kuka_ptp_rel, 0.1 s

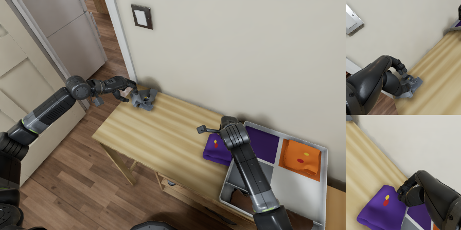R joints 59 23 -54 84 35 -71 32, 611 -90 920, 6 1 -100, 97 25 7, 0, tips 15 36 125, 24 49 125, 6 51 125, -10 43 56, -22 42 51. L joints 44 61 -34 94 76 -46 -2, 572 333 992, 29 -20 -94, -88 34 -34, 33, tips 15 -23 124, 24 -71 125, 6 -71 125, -10 -40 66, -21 -39 59. Torso joints 311. Base. Camera 182 -123 1613, 50 31 -81, 47 -88 -5

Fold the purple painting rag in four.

R: PTP_REL {A1 0.08, A2 -0.02, A3 0.03, A4 0.19, A5 -0.13, A6 -0.58, A7 0.45}
L: GRIP(32.7)
